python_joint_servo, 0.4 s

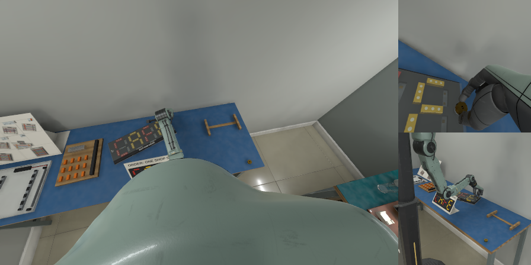R joints -6 19 84 -11 -67 18, 713 53 53, 1 0 -100, 98 -18 1, 8, tips 10 38 149, 27 76 150, 8 54 84, -14 50 75. Torso joints 698. Base. Camera 95 -18 863, 50 -14 -86, -26 -96 0
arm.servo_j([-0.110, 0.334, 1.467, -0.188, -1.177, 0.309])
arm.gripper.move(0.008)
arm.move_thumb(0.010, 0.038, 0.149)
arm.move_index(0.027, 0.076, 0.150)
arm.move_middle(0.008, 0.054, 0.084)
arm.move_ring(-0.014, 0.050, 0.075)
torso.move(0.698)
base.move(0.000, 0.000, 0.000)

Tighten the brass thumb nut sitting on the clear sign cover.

arm.servo_j([-0.110, 0.334, 1.467, -0.189, -1.178, 0.310])
arm.gripper.move(0.010)
arm.move_thumb(0.020, 0.036, 0.149)
arm.move_index(0.021, 0.079, 0.150)
arm.move_middle(0.008, 0.054, 0.083)
arm.move_ring(-0.014, 0.050, 0.074)
